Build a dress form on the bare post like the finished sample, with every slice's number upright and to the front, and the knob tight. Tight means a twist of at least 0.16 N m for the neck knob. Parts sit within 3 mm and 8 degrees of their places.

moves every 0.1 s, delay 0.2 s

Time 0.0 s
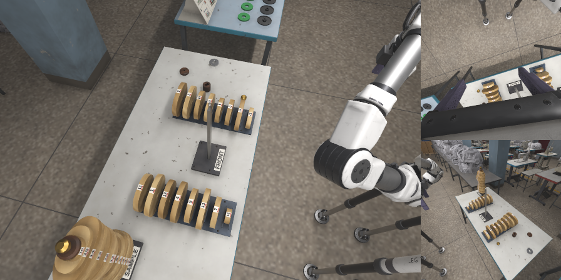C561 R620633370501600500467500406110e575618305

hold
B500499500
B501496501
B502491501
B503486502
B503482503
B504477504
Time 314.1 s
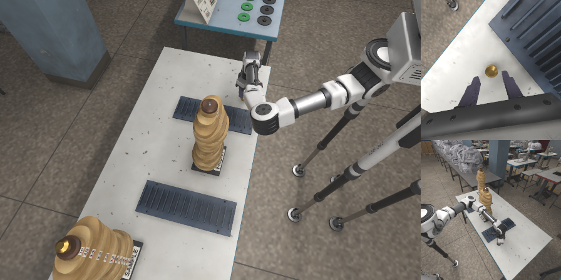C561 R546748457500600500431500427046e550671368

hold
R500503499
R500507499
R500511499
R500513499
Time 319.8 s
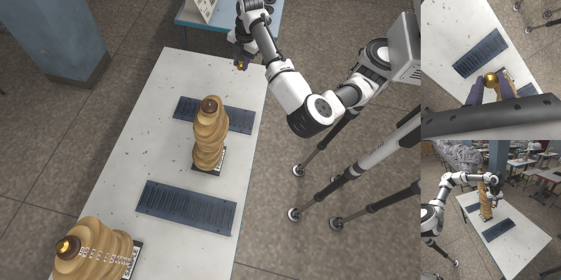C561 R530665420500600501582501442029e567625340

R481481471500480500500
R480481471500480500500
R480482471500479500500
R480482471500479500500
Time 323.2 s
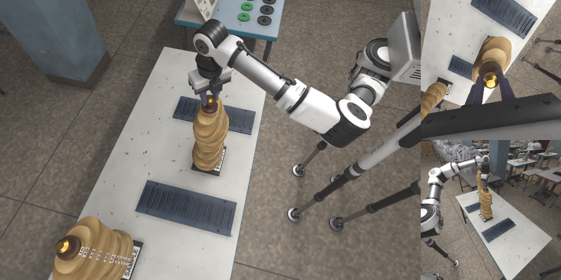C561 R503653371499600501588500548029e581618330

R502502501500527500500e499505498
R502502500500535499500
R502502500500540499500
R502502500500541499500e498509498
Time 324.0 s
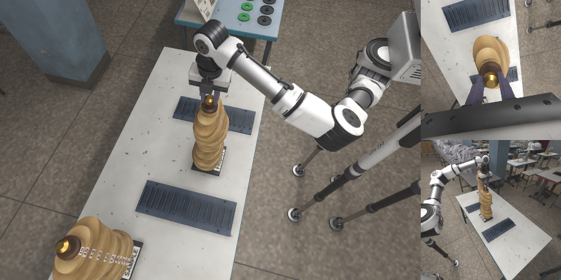C561 R504653371499600501595501470029e579622329

R501502500500541500500e497504500
R501502500499541500500
R501502500499541500500e501497500
R501502500500541500500e503494500
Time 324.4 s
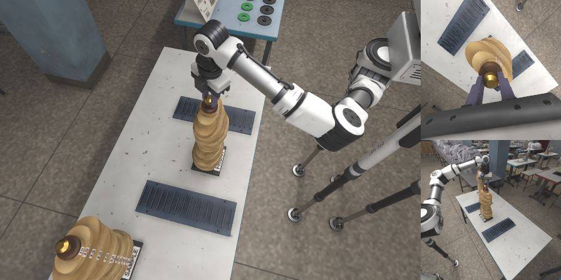C561 R504653371500600501564501423029e579622329

R501502500500541499500
R501502500500541499500
R501502500500542500500e498506499
R501502500500542500500e503494500
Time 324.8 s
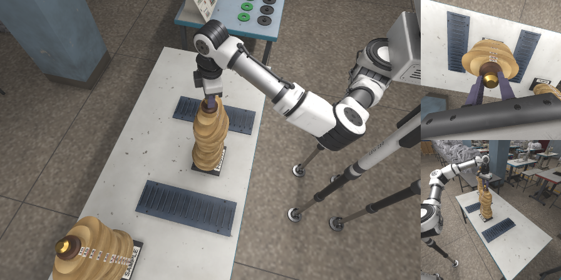C561 R504653371500600501521501402029e580621329

R501502500499541500500
R501502500499541500500e500500500
R501502500500541500500
R501502501500541500500e499504499
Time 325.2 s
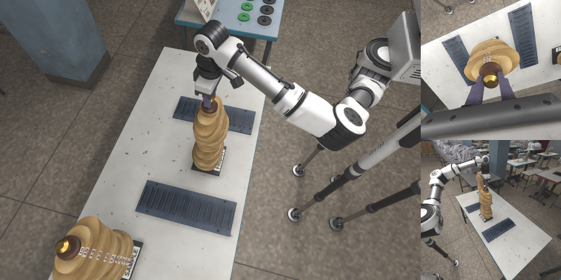C561 R504653371500600501465500406029e580621329

R501502501499541500500e502495500
R501502501500541500500e503494500
R501502501500541500500
R501502501500541500500
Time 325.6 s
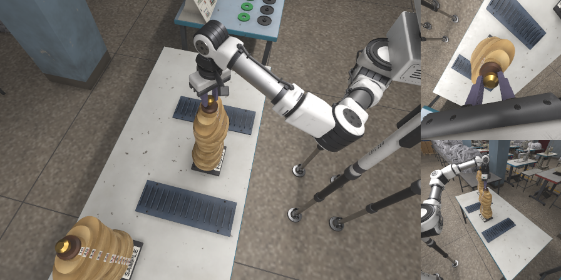C561 R503653370500600500416500445029e579622329

R501502501500542500500e501498500
R501502501499542500500e503492501
R501502501499541500500
R501502501500541500500e498506499
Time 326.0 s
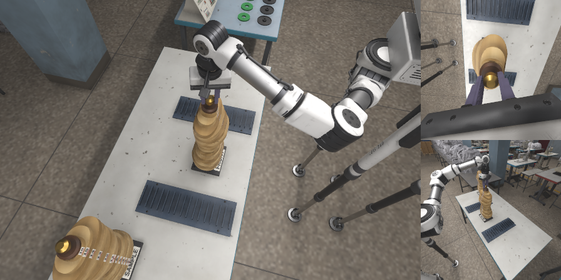C561 R503653371499600500400499499029e579623329

R501502501500541500500
R502502501500541500500e502495500
R502502501500541499500e503495500
R502502502500541499500
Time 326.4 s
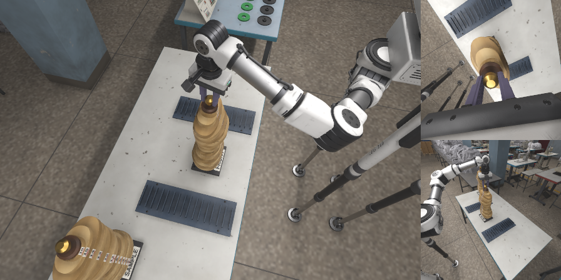C561 R503654371499600499415499552029e579623329

R502502501500542499500e497508499
R502502501500542499500e499504499
R502502501500541499500e503495500
R502502501500539500500e502495500
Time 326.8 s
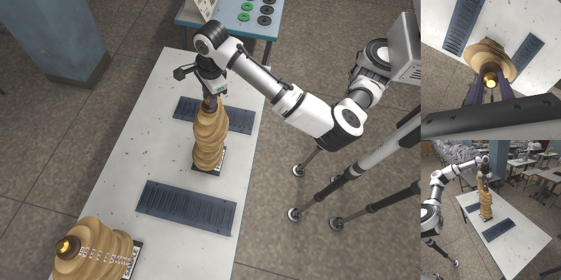C561 R503654371499600500456499590029e579623329

R502502501500533500500
R502502501500524499500
R502502501500513499500
hold
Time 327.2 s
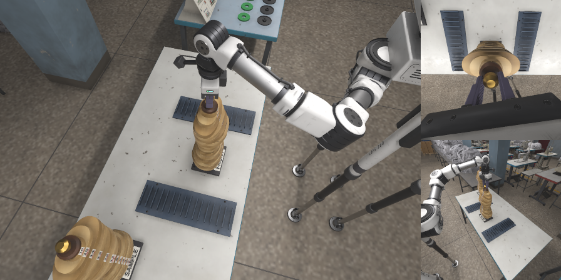C561 R503654371498600501503500600029e580622329

hold
R502501501
R502500501
R502499501
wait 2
R502499501500501499514
R502499501500501499510
hold
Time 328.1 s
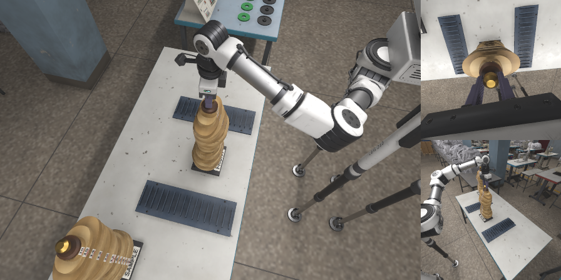C561 R503654371499600501510500599029e579623329

hold
R499500500500494500500
R499500500500485500500e502494501
R500500500500472500500
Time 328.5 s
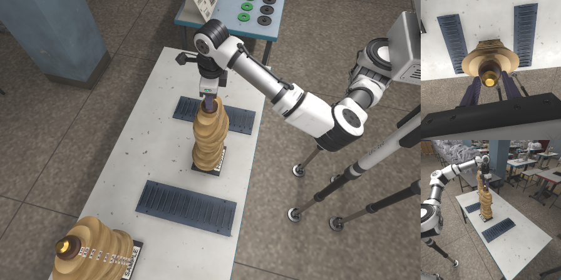C561 R504653371499600501511500599040e579623329

R501500499500458500500e505489501
R500500499500448500500
R500500500500444500500e505487502
R500500501501444499500
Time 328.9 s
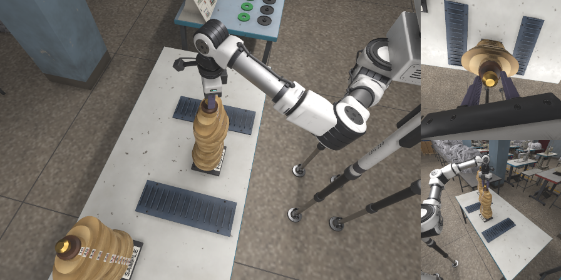C561 R504653371499600500475500597039e580620330

R500500500501444500500e506486502
R500501500500444500500
R500500500500444500500
R500501501500444499500e501498501
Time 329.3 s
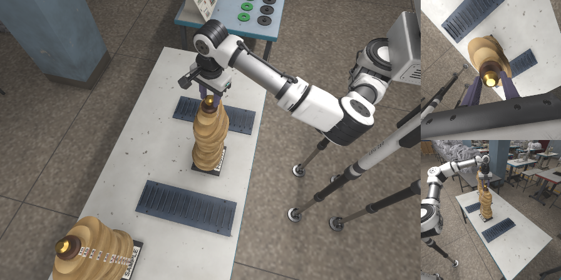C561 R503653371500600500415499552039e582615330

R500500500500444500500
R500501500500444500500e500501500
R500500500500444500500
R500501500501444499500
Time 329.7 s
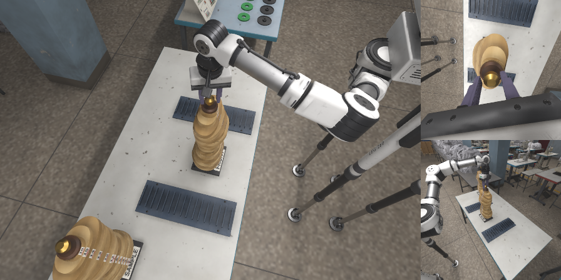C561 R504654371500600500401500486039e583613331

R500500500500444500500e500501499
R500500500500444500500
R500500500500444500500
R500500500501444499500e500501500
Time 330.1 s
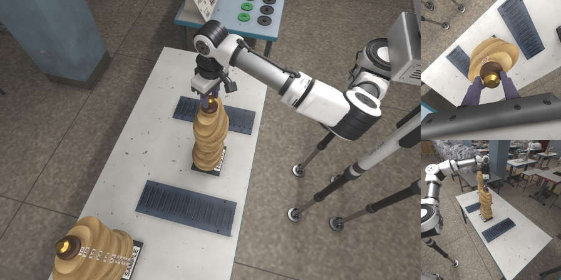C561 R504654371500600500447500415039e583612331

R501500500501444499500
R500500500500444500500e499505498
R500499500500444500500
R500500500500444500500e500500500
